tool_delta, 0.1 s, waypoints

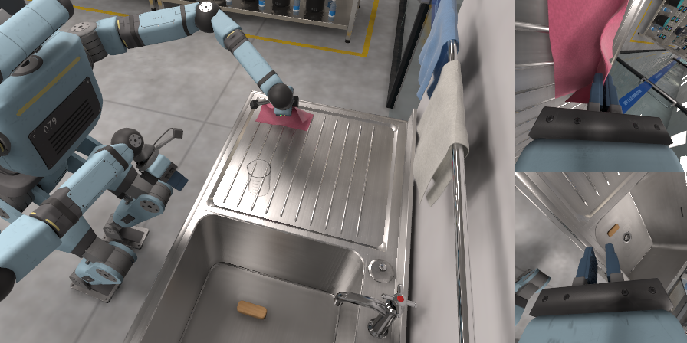R -211 796 633, 61 79 -7, 57 -50 -65, 17. L 107 862 1039, 19 74 65, 7 -67 74, 2. Camera 1831, 0 76 65, 100 0 0

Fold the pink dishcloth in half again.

R500500500500500500500 L501482510490499488498
